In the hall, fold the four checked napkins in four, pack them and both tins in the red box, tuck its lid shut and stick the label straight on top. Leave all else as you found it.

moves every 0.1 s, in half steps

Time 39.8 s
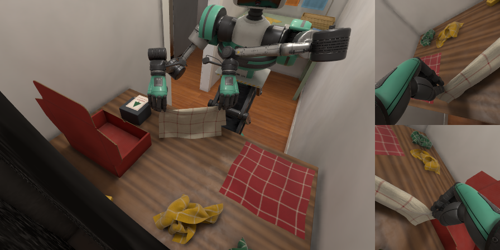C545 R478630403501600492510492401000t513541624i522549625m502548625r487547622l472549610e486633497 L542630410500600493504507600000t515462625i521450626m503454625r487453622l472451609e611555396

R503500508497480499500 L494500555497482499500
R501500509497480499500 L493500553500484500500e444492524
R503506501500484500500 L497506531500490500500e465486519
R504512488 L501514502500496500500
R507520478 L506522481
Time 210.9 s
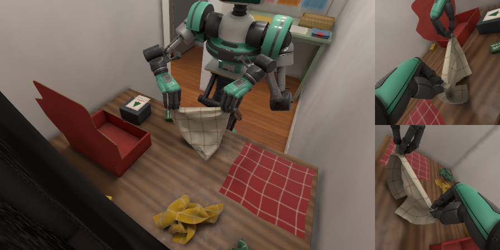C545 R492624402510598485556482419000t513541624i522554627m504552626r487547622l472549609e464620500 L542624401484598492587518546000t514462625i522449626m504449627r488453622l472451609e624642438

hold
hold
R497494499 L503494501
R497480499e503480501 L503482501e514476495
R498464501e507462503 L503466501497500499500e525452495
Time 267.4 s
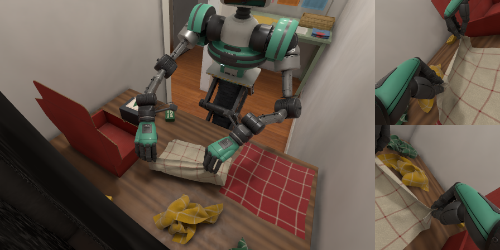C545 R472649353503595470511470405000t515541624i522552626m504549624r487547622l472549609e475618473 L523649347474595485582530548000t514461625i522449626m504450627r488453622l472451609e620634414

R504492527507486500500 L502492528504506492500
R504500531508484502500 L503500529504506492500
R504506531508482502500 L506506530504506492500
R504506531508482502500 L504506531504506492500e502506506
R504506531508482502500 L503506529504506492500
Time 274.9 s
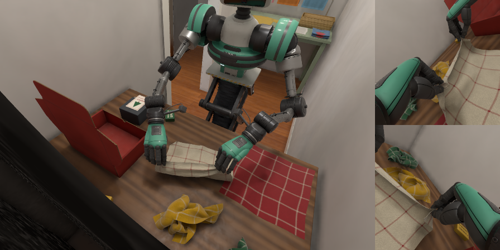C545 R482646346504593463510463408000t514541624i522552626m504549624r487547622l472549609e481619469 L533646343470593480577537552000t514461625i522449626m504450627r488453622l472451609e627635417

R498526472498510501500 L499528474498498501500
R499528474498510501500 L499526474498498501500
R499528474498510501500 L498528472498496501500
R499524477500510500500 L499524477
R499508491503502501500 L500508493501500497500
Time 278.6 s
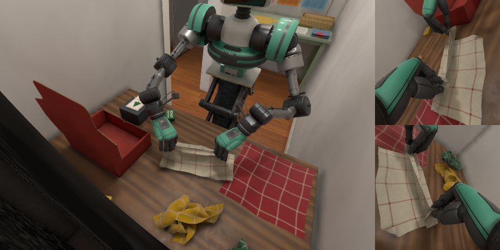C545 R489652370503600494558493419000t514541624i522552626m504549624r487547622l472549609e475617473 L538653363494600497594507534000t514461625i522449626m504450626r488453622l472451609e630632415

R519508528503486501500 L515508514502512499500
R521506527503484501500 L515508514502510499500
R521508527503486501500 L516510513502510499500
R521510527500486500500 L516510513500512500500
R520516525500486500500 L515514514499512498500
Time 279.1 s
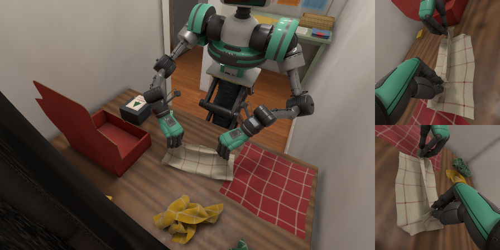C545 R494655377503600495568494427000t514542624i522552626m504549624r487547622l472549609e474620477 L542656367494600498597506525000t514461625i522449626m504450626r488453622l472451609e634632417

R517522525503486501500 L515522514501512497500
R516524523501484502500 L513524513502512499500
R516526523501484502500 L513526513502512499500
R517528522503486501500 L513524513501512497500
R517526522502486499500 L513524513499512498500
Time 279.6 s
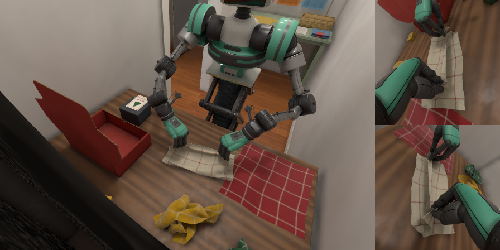C545 R499662383503600497578496437000t514542624i522552626m504549624r487547622l472549609e474623480 L545662371496600499599504514000t514461625i522449626m504450626r488453622l472451609e638633419

R516526523500486500500 L515524511499512498500
R515524521501486502500 L513522513502510499500
R509514513 L508514509502506499500
L504506502
hold
hold
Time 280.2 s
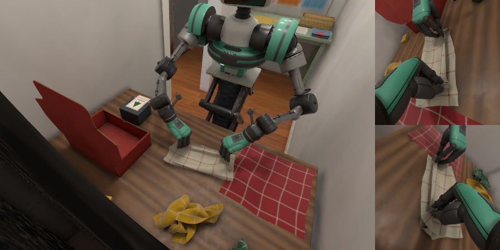C545 R501666386503600498582496443000t514542624i522552626m504549624r487547622l472549609e475626481 L548666373496600500600504508000t514461625i522449626m504450626r488453622l472451609e640633420

R499502506500498500500 L503502508499502498500
R499506513501496502500 L506506513
R499508516501494502500 L509508516501502497500
R496508515501494502500 L509508516501502497500
R495512511502498503500 L506510513501502497500
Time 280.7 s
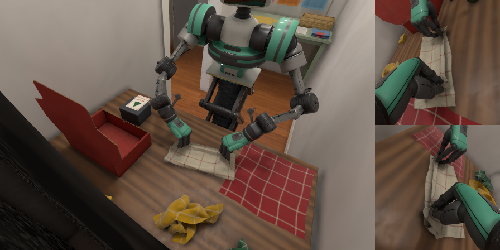C545 R501667389502600498584497446000t514542624i522553626m504549624r487547622l472549609e474626483 L549667376497600500600503506000t514461625i522449626m504450626r488453622l472451609e642633422

R496514508 L503512505
R496514505 L504514502
R496512505 L504514502501500497500
R498508504
R497506502
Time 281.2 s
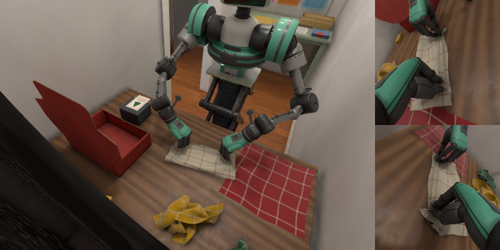C545 R501670390501600499584498446000t514542624i522554627m504549624r487547622l472549609e474627484 L549670377499600500600501506000t514461625i522449626m504450626r488453622l472451609e642633422

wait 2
Lr500499500
Rt501501499i499499499m499507501r499508501l498507502 Lt502496498i499500500m500496499r499492501l498493501
Rt501484501i500515501m499517502r499518502l497518503 Lt501513500i499486502m500483500r499479501l498478502
Rt501473501i499523500m500528502r500526501l500529500 Lt501525499i499477500m500471501r499468501l500471500
Rt500475500i499525498m500520500r500525500l502523499 Lt501525500i499474499m500479500r500479500
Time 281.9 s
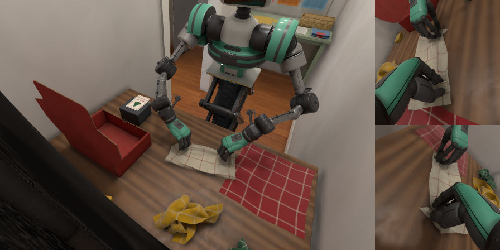C545 R501670390501600499584499446023t515528625i521565628m504566626r486565623l469568611e474627484 L550671377499600500600501506022t515472625i521438628m504433627r486432623l470430611e642633423

Ri499518497m501515499r501515498l503514498 Lt500515499i499478496m500487498r501492498
Rt500495499i500508498m500510498r501507498l502506499 Li500490498r501495498l501494499
Ri500501500m500505500 Li501498500
Rm500500501
R500498500r500501500 Lr500499500
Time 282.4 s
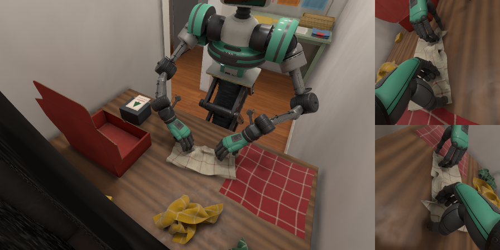C545 R501671390501600499584499446053t515513624i521581625m504582625r488580621l473583609e474627484 L550671377499600500600501506053t515487624i521419626m504420625r487419621l472417609e642633422

Ri500499500m500498500
hold
hold
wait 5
R500494500 L500494500
R500488500 L500488500
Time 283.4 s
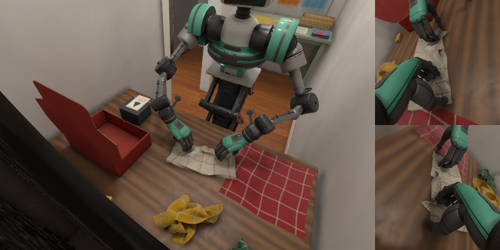C545 R501670390501600499584499446052t515513624i521581625m504580625r488581621l473583609e474627484 L549670377499600500600501506053t515487624i521419626m504420625r487419621l472417609e642633422

R500486500 L500486500
R501484502 L500484500
R499476498500504500500 L500474500498496501500
R497466495499510498500 L499464498499492503500
R497460495499512498500 L499462496499492503500
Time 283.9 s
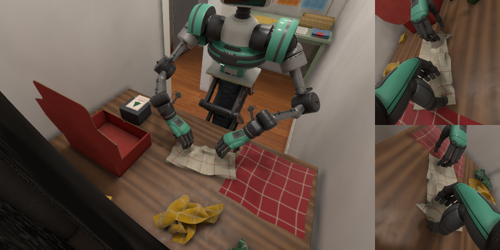C545 R500664390501600499582498443052t515513624i521581625m504580625r488581621l473583609e473626484 L549664376498600500600502509053t515487624i521419626m504420625r487419621l472417609e643632422

R497460495499512498500 L499460496499492503500
R495460493499514498500 L499460496499490503500
R497464495499512498500 L499462496501490502500
R498476497499508498500 L501476497
hold
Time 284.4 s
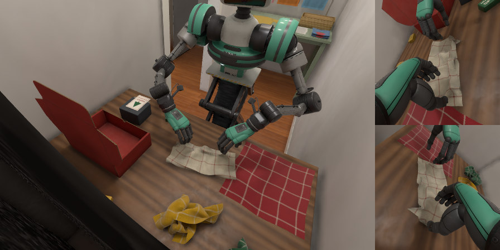C545 R499655388503600498576496435052t515513624i521581625m504580625r488581621l473583609e471624484 L549655375496600499599504516053t515487624i521419626m504420625r487419621l472417609e643631420

hold
hold
R512508499494494495500 L490510507498504508500
R522518497489488488500 L477518513499510516500
R525522495490486485500 L472524516498512518500
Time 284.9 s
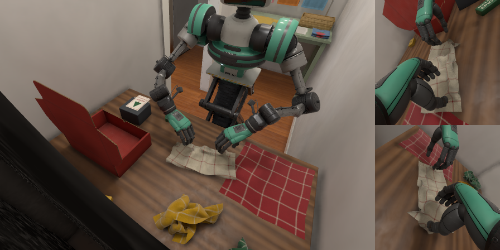C545 R503658388509599493579489439052t515513624i521581625m504580625r488581621l473583609e473626485 L546658377489599499599511512053t515487624i521419626m504420625r487419621l472417609e643632422

R525522495490488485500 L472522516496514519500
R525522495487488485500 L472524516496514519500
R524522496488488486500 L476522514498512518500
R515520497493492490500 L485522510
R506522498 L495522503501502504500
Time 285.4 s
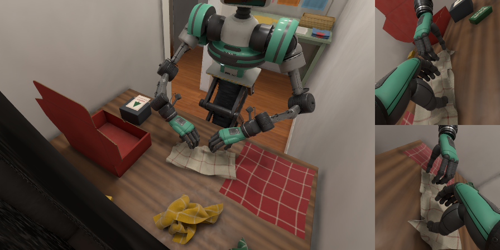C545 R508663386521597486582475448052t515513624i521581625m504580625r488581621l473583609e477630485 L540664380476597499597524502053t515487624i521419626m504420625r487419621l472417609e642636426

R502522499500500500500 L498522501
R500522500 L500520500
R498522501 L500520500
R498520501 L500518500
R494512502 L504512499
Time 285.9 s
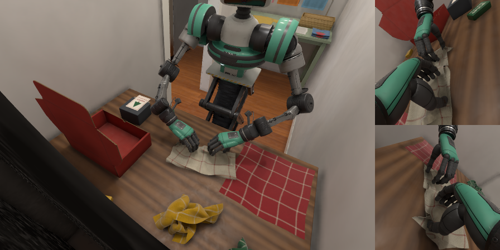C545 R508669386520597487582476448052t515513624i521581625m504580625r488581621l473583609e478631485 L540669380475597499597525502053t515487624i521419626m504420625r487419621l472417609e641637428

R488504503 L511504498
R483500504 L512500497
R483500504 L512498497e503502505
R483500504 L512498497
R483500504 L513500498
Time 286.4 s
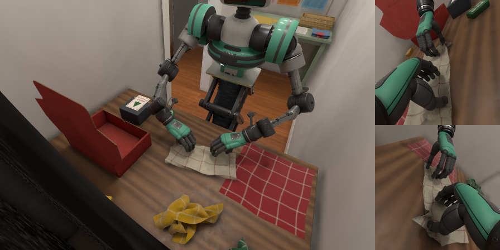C545 R504669387520597487582476448051t515514624i521581625m504580625r488581621l473583609e477631486 L543669379475597499597525502053t515487624i521419626m504420625r487419621l472417609e643637429

R483500504t499498501 L512500497
R483500504 L512500497
R483500504 L512500497
R483500504 L513500498
R483502504 L512498497
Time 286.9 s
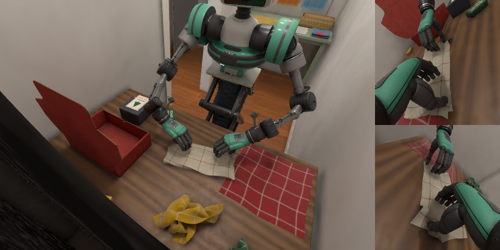C545 R500669388520597487582476448051t515514625i521581625m504580625r488581621l473583609e476631487 L546669378475597499597525502053t515487624i521419626m504420625r487419621l472417609e645636429

R483502504t500497500 L511498498
L506500498
hold
hold
hold
R498494501t500496499 L500490500
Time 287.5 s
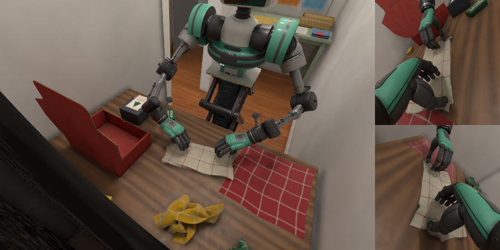C545 R498669389520597487582476448052t515514625i521581625m504580625r488581621l473583609e475630487 L547669378475597499597525502053t515487624i521419626m504420625r487419621l472417609e646636430

R498486501e489494502 L502482499
R498480501t500499500 L502480499
R500478500500502500500t500502500 L502480499
R502472499502512503500 L501470494501494494500
R505464497507522507500 L502462492500490490500
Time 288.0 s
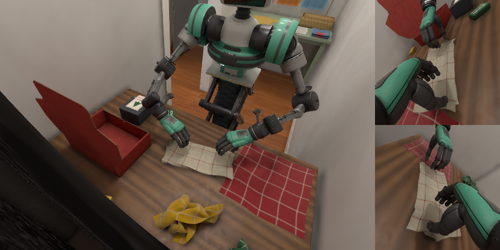C545 R498663388518598487579478443053t515512624i521581625m504580625r488581621l473583609e473629488 L548663377478598499597522505053t515487624i521419626m504420625r487419621l472417609e647635428

R507460495508528509500 L499460491501488487500
R504458495508528509500 L499462491501488487500
R505460497508528509500 L498462489501486487500
R507462495506526508500 L498462489502488489500
R505476497503518505500 L498474494500492493500
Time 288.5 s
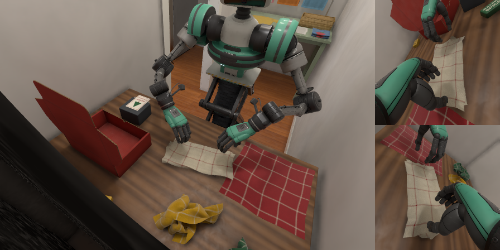C545 R499653387507599491564488424053t515513624i521581625m504580625r488581621l473583609e470627489 L548653374489599498598511516053t515487624i521419626m504420625r487419621l472417609e644631421

hold
L500500500500500500500
L500500500
hold
B501500500
B506500503
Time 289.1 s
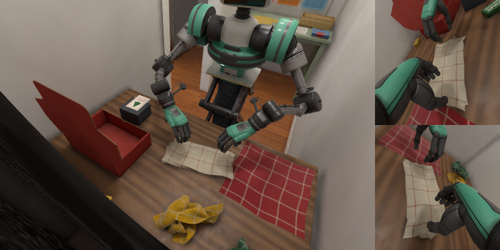C545 R499653387507599491563489423053t515513624i521581625m504580625r488581621l473583609e470627489 L548653374489599498598511516053t515487624i521419626m504420625r487419621l472417609e644631421

B515499508
B523499513
B527499516
B526499515
B519499511
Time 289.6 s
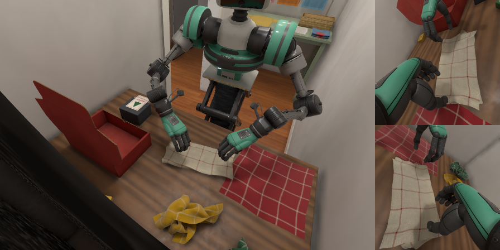C545 R498653374507599492566489426053t515513624i521581625m504580625r488581621l473583609e464627475 L547653363489599498597511521053t515487624i521419626m504420625r487419621l472417609e641631415

B509499506
R503494508
hold
hold
hold
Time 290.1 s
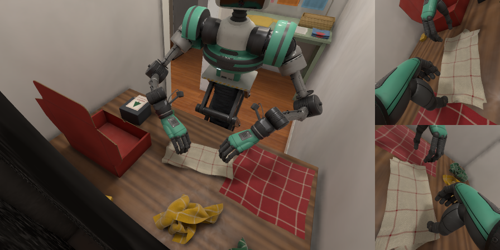C545 R498653373507599491567489427053t515513624i521581625m504580625r488581621l473583609e463627473 L548652362489599497597511522053t515487624i521419626m504420625r487419621l472417609e641631414

R509508489501490502500 L486508512501508497500
R522510483505480504500 L476512529501518494500
R529512478506476505500 L472512536500520493500
R527512476505476507500 L471514535500520493500
R527514476503476505500 L469514536503520493500
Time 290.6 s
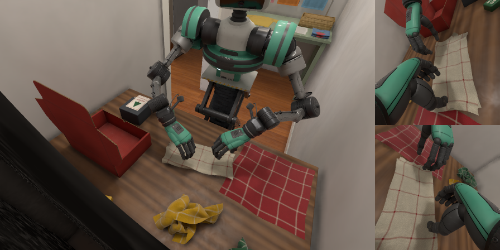C545 R503656368505600496578494438053t515513624i521581625m504580625r488581621l473583609e468624464 L542655369494600499599506508053t515487624i521419626m504420625r487419621l472417609e637632412

R526514477503478505500 L468516534503520493500
R530516480502484503500 L461516532501516494500
R532516483502488503500 L451516531501512497500
R533516485501490502500 L445516530501510497500
R533516485501490502500 L446518527499510498500
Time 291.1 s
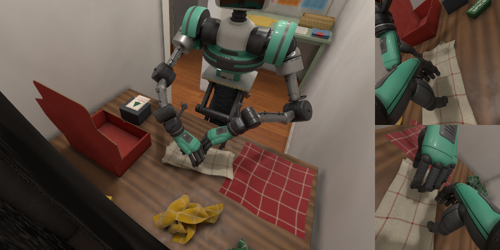C545 R511660363502600499587498450053t515513624i521581625m504580625r488581621l473583609e475621455 L531660377499600501600501495053t515487624i521419626m504420625r487419621l472417609e627634409

R535516483499492503500 L446518527499510498500
R533516485499492503500 L450516527499508498500
R520510491 L469508519500506500500
R507502495500498500500 L488502508
hold
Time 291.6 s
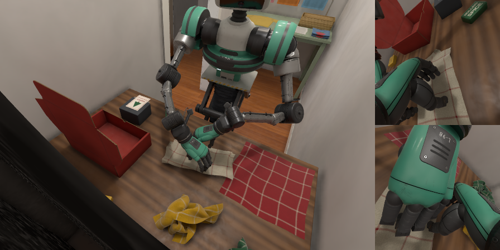C545 R517663360501600500589499455053t515513624i521581625m504580625r488581621l473583609e481619450 L521663382500600500599500488053t515487624i521419626m504420625r487419621l472417609e619636408

hold
R498510501 L501510502
R499522503 L501522502
R499526503 L503528501
R501524502 L503526501
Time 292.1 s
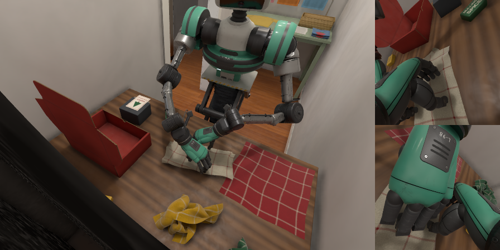C545 R517667360501600500589499455053t515513624i521581625m504580625r488581621l473583609e481620451 L521667382499600500599501488053t515487624i521419626m504420625r487419621l472417609e620637409

R501520502 L500520500
R500516500 L500516500
R500512500 L500512500
R500510500 L500512500
R500506500
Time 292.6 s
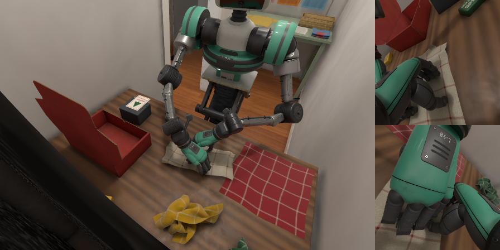C545 R517671360501600500589499455053t515513624i521581625m504580625r488581621l473583609e482621451 L521671382499600500599501488053t515487624i521419626m504420625r487419621l472417609e620638411

hold
hold
Lt500499500
Rt500504500i500496500m500496500r500496500l500497500 Lt500496500i500504499m500503500r500504500l500504500
Rt500505500i500495500m500495500r500495500l500496500 Lt500495500i500505499m500505500r500505500l500505500
Rt500505500i500495500m500495500r500495500l500496500 Lt500495500i500505500r500505500l500505500
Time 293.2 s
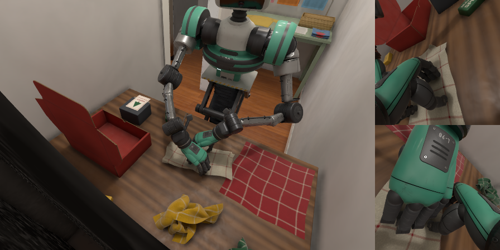C545 R517671360501600500589499455047t515515624i521577625m504576625r488577621l473579609e482621451 L521671382499600500599501488046t515485624i521424625m504423625r487423622l472421609e620638411

Rt500505500i500495500m500495500r500495500l500496500 Lt500495500i500504500m500504500r500505500l500505500
Ri500495500m500495500r500495500l500496500 Li500504500m500504500r500505500l500505500
Rt500504500i500495500m500495500r500495500l500496500 Lt500496500i500504500m500504500r500505500l500505500
Rt500504500i500495500m500495500r500495500l500496500 Lt500496500i500504500m500504500r500505500l500505500
Rt500505500i500495500m500495500r500496500l500496500 Lt500496500i500504500m500504500r500505500l500505500
